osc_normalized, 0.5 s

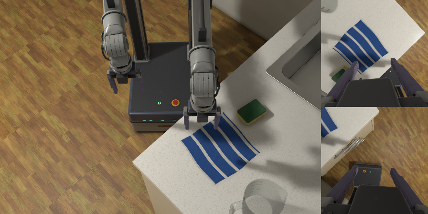R 651 -77 1101, 0 0 -100, 0 -100 0, 80. L 793 170 1101, 0 0 -100, 0 -100 0, 80. Camera 1328 132 2144, -50 -8 -86, -3 100 -8

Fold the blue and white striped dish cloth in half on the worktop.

[0.082, 0.135, 0.006, 0.111, 0.056, 0.398, 0.22, -0.095, 0.060, 0.005, 0.087, 0.070, -0.171, 0.28]
